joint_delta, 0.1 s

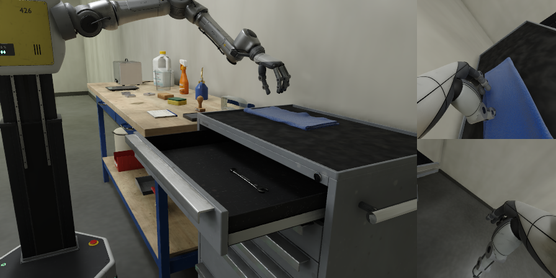R joints 91 80 -66 132 -103 81 -105, 479 -201 361, 0 0 -100, 100 0 0, 104, tips 9 -10 133, 25 112 135, 7 113 135, -11 113 131. L joints -15 106 -34 78 31 11 80, 474 834 202, 19 12 -98, -94 -26 -21, 40, tips 14 -23 134, 25 -79 135, 6 -79 135, -11 -80 132. Torso joints 814. Camera 1473 70 361, -86 43 -27, 44 90 0

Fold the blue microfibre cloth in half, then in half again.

R501499501502501501502500 L570520364415332684637501t500500500
